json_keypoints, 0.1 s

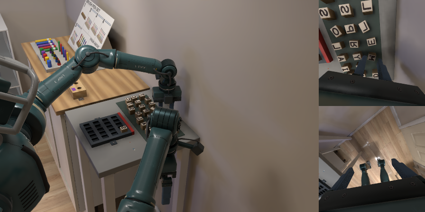R 478 -64 169, 0 0 -100, 0 -100 0, 110. L 571 414 52, 0 0 -100, 100 1 0, 31. Base. Camera 359 -667 837, 14 82 -56, 99 -14 3
{"right": {"points": [478.0, -64.4, 289.1, 478.1, 0.6, 169.0, 478.0, -129.4, 169.1]}, "left": {"points": [570.8, 414.2, 171.7, 596.3, 414.3, 51.7, 545.4, 413.8, 51.7]}, "base": [0.0, 0.0, 0.000]}

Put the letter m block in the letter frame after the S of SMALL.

{"right": {"points": [478.0, -64.5, 288.9, 478.0, 0.5, 168.9, 477.9, -129.5, 168.9]}, "left": {"points": [570.8, 413.8, 169.1, 596.7, 414.2, 49.2, 545.9, 413.6, 49.0]}, "base": [-0.1, 0.0, 0.000]}
